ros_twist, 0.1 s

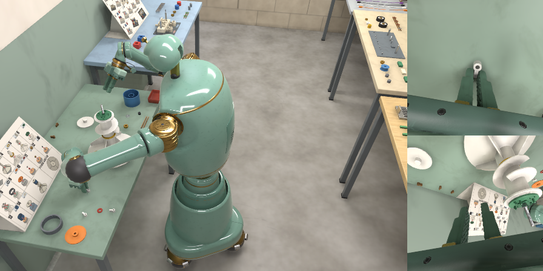R 496 -144 1009, 37 53 -76, -82 57 0, 20. L 493 263 736, 0 0 -100, 3 100 0, 8. Base. Camera -220 1119 1992, 13 -72 -69, -98 -19 0

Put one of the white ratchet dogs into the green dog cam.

right_twist: {linear: {x: 0.000, y: 0.000, z: 0.000}, angular: {x: 0.00, y: 0.00, z: 0.00}}
right_gripper: {position: 0.020}
left_twist: {linear: {x: 0.000, y: 0.000, z: 0.000}, angular: {x: 0.00, y: 0.00, z: 0.00}}
left_gripper: {position: 0.004}
cmd_vel: {linear: {x: 0.000, y: 0.000}, angular: {z: 0.00}}
